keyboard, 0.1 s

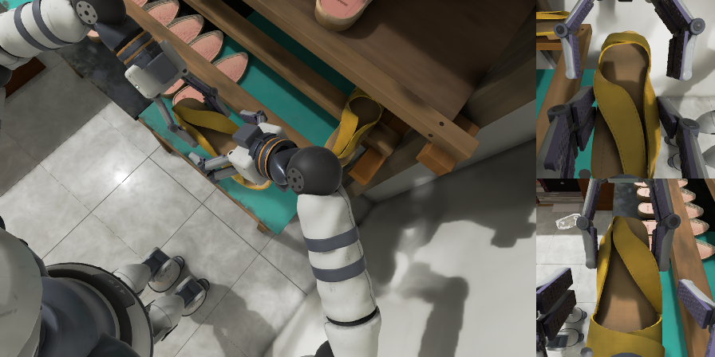R -48 504 209, -57 68 47, 64 0 77, 110. L -81 508 237, 61 61 -51, -64 -1 -77, 69. Camera 726, 7 96 26, 100 -7 0

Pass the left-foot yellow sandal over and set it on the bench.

R> d6 r6 s5 L> a1 f3 q1 x9
